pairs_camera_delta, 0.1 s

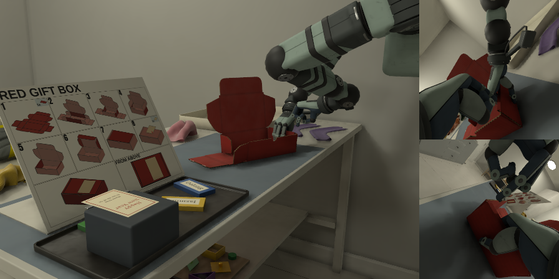R 259 13 1333, -12 99 8, -59 -1 -81, 2, tips 15 34 103, 16 50 105, 3 47 104, -10 43 101. L 299 -51 1278, -33 79 51, 64 59 -50, 0, tips 18 -37 68, 15 -41 104, 5 -37 62, -8 -33 56. Base. Camera 1123, 1 -97 -23

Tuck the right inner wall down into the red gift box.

R: position x=+1 y=+1 z=+1 rotation rx=+0.0 ry=+0.0 rz=-0.1 grip=-2 thumb thumb_x=+2 thumb_y=+32 thumb_z=-19 index index_x=+0 index_y=-23 index_z=-11 middle middle_x=+2 middle_y=-8 middle_z=-4 ring ring_x=+1 ring_y=-2 ring_z=-1 | L: position x=-2 y=+2 z=+4 rotation rx=+0.5 ry=-9.5 rz=-1.2 thumb thumb_x=+0 thumb_y=+0 thumb_z=+0 index index_x=+0 index_y=+0 index_z=+0 middle middle_x=+0 middle_y=+0 middle_z=+1 ring ring_x=+0 ring_y=+0 ring_z=+0 | base forward=+0 left=+0 turn_left=+0.0
